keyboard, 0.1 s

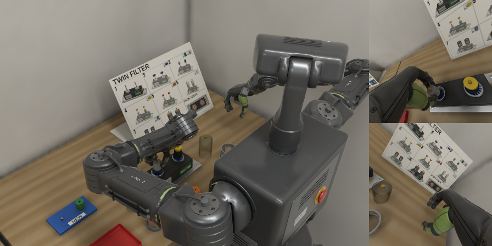R 199 909 1214, -1 100 0, -71 0 70, 42, tips 15 18 125, 23 75 125, 6 75 125, -10 40 66, -21 39 60. L -86 933 962, -1 100 0, 92 1 -40, 20, tips 15 -28 124, 24 -64 125, 6 -64 125, -10 -42 56, -22 -42 51. Base. Camera 1862, 0 62 78, 100 -1 0

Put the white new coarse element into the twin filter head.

L> f3 x14
